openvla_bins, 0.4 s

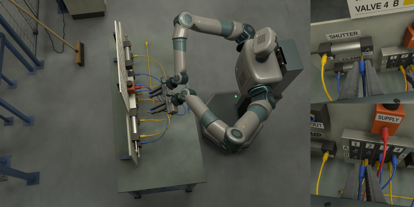R -26 -57 1793, -68 34 64, -11 -92 38, 14. L -15 42 1636, -74 34 58, -13 -92 38, 15. Base. Camera 2715, -4 -38 -93

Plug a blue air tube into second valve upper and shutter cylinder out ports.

107 133 161 128 128 128 0 108 135 160 127 128 128 0 128 128 128
